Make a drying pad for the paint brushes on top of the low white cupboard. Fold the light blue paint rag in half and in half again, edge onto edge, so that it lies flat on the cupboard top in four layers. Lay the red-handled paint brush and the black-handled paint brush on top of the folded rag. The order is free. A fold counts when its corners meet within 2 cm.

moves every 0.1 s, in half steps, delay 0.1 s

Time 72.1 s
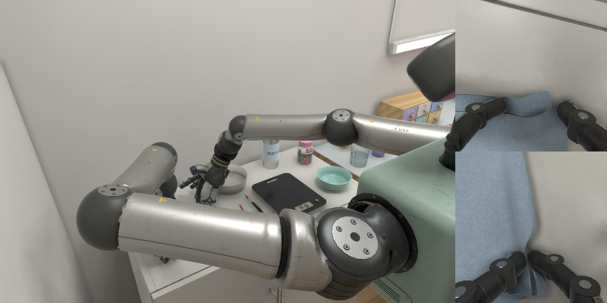C529 R467670474452587486444482581000t500487645i523587641m500504648r477587641e571595449 L455672420501600502422502438045t500533645i523398629m500470646r477397629e453579349

L512502496499476497500m500504500r500501501
L509504496499482497500t500490498i500504504m500514496r500505504
Lt500484496i500506505m500523492r500506505
Lt500484496i500506505m500521493r500506505
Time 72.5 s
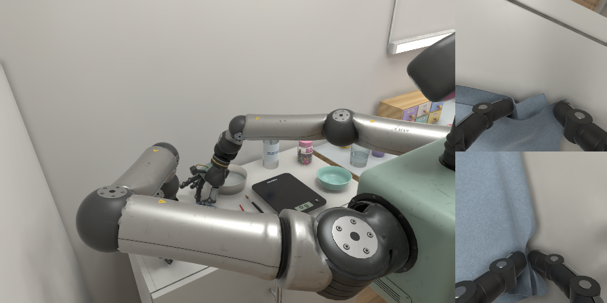C529 R467670474452587486444482581000t500487645i523587641m500504648r477587641e571595449 L456672420501600501432502426030t500528644i523399631m500480645r477400631e453580349

Lt500490498i500506505m500509498r500506505
L504498498t500496500i500506505m500499502r500506505
Lt500500502i500507505m500495504r500507505
Lt500501502i500504503m500495503r500507504
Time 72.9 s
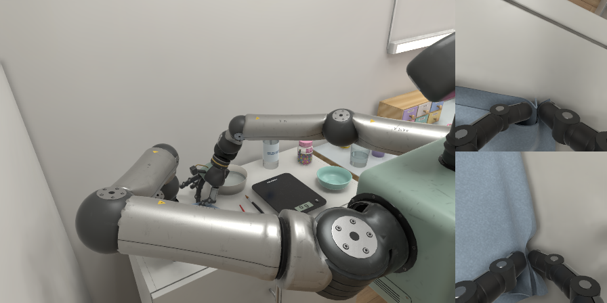C529 R467670474452587486444482581000t500487645i523587641m500504648r477587641e571595449 L456673420502600502432503426006t500516642i523406637m500493642r477406637e453580348

Lt500502502i500501500m500496503r500504502
Li500498499m500497502r500502501
Li500497497m500497502r500498499
Lt500502502i500498498r500495497
